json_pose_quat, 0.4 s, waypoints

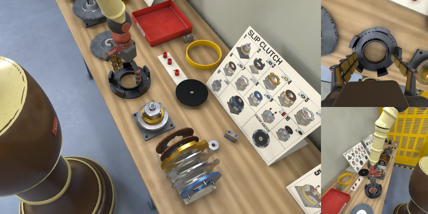R 443 286 58, 0 0 -100, 66 -75 0, 110. Base. Camera 506 -465 962, 5 53 -84, 99 -10 0
{"arm": {"position": [0.443, 0.286, 0.058], "rotation": [0.000, 0.937, 0.350, 0.001], "gripper": 0.110}, "base": [0.000, 0.000, 0.000]}

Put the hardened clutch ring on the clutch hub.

{"arm": {"position": [0.447, 0.287, 0.020]}}
